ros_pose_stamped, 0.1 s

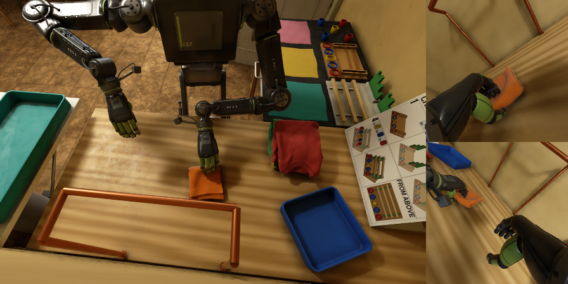R 346 -259 153, 6 11 -99, 96 28 9, 50, tips 15 14 124, 21 79 125, 4 80 125, -13 80 121, -27 82 110. L 464 -4 29, 39 2 -92, -92 -6 -39, 36, tips 15 -22 125, 21 -72 125, 4 -72 125, -13 -73 122, -28 -75 110. Base. Camera 825 11 812, -52 3 -86, 5 100 0
right_pose: {position: {x: 0.3456, y: -0.2586, z: 0.1528}, orientation: {x: -0.596, y: -0.801, z: -0.060, w: 0.010}}
right_gripper: {position: 0.0500}
right_thumb: {thumb_x: 0.0145, thumb_y: 0.0144, thumb_z: 0.1244}
right_index: {index_x: 0.0212, index_y: 0.0792, index_z: 0.1254}
right_middle: {middle_x: 0.0038, middle_y: 0.0797, middle_z: 0.1255}
right_ring: {ring_x: -0.0126, ring_y: 0.0798, ring_z: 0.1214}
right_little: {little_x: -0.0274, little_y: 0.0820, little_z: 0.1095}
left_pose: {position: {x: 0.4639, y: -0.0036, z: 0.0291}, orientation: {x: -0.714, y: 0.672, z: -0.135, w: 0.144}}
left_gripper: {position: 0.0356}
left_thumb: {thumb_x: 0.0152, thumb_y: -0.0215, thumb_z: 0.1245}
left_index: {index_x: 0.0208, index_y: -0.0722, index_z: 0.1250}
left_middle: {middle_x: 0.0042, middle_y: -0.0719, middle_z: 0.1250}
left_ring: {ring_x: -0.0127, ring_y: -0.0731, ring_z: 0.1218}
left_little: {little_x: -0.0279, little_y: -0.0748, little_z: 0.1096}
base: {forward: 0.0000, left: 0.0000, turn_left: 0.000}

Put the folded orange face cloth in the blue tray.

right_pose: {position: {x: 0.3456, y: -0.2587, z: 0.1528}, orientation: {x: -0.596, y: -0.801, z: -0.061, w: 0.010}}
right_thumb: {thumb_x: 0.0146, thumb_y: 0.0141, thumb_z: 0.1244}
right_index: {index_x: 0.0212, index_y: 0.0794, index_z: 0.1254}
right_middle: {middle_x: 0.0039, middle_y: 0.0798, middle_z: 0.1255}
right_ring: {ring_x: -0.0125, ring_y: 0.0801, ring_z: 0.1215}
right_little: {little_x: -0.0274, little_y: 0.0822, little_z: 0.1095}
left_pose: {position: {x: 0.4643, y: -0.0036, z: 0.0264}, orientation: {x: -0.714, y: 0.672, z: -0.135, w: 0.144}}
left_gripper: {position: 0.0358}
left_thumb: {thumb_x: 0.0153, thumb_y: -0.0213, thumb_z: 0.1245}
left_index: {index_x: 0.0208, index_y: -0.0715, index_z: 0.1250}
left_middle: {middle_x: 0.0042, middle_y: -0.0717, middle_z: 0.1250}
left_ring: {ring_x: -0.0126, ring_y: -0.0732, ring_z: 0.1217}
left_little: {little_x: -0.0279, little_y: -0.0750, little_z: 0.1096}
base: {forward: -0.0002, left: 0.0000, turn_left: 0.000}
